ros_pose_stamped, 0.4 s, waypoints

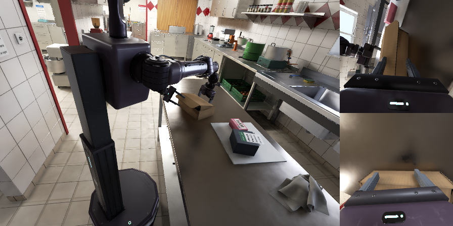R 666 -101 53, 3 19 -98, -18 -96 -20, 100. L 464 -46 95, 60 -66 -46, -53 10 -84, 55. Base. Camera -288 -651 604, 62 57 -54, 72 -69 8
right_pose: {position: {x: 0.6663, y: -0.1013, z: 0.0528}, orientation: {x: -0.991, y: 0.090, z: -0.009, w: 0.099}}
right_gripper: {position: 0.1001}
left_pose: {position: {x: 0.4637, y: -0.0456, z: 0.0946}, orientation: {x: -0.434, y: 0.735, z: -0.510, w: 0.105}}
left_gripper: {position: 0.0549}
base: {forward: 0.0000, left: 0.0000, turn_left: 0.000}

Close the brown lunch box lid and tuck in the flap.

right_pose: {position: {x: 0.6657, y: -0.1011, z: 0.0528}, orientation: {x: -0.991, y: 0.090, z: -0.008, w: 0.099}}
left_pose: {position: {x: 0.4329, y: -0.0401, z: 0.1352}, orientation: {x: -0.407, y: 0.722, z: -0.542, w: 0.141}}
base: {forward: -0.0001, left: 0.0000, turn_left: 0.000}
